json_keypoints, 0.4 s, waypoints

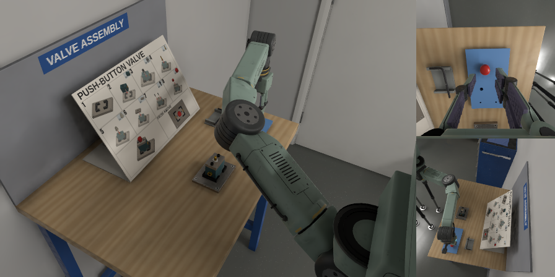R 618 -491 934, -1 1 -100, -100 5 1, 40. Base. Camera 340 411 1628, 33 -67 -67, -88 -47 3
{"arm": {"points": [619.3, -492.6, 1053.8, 648.0, -492.8, 933.5, 588.1, -490.1, 934.1]}, "base": [0.0, 0.0, 0.000]}

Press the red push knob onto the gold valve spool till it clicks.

{"arm": {"points": [619.2, -495.8, 1035.6, 648.9, -496.4, 915.5, 588.9, -495.0, 915.7]}, "base": [0.1, 0.0, 0.000]}
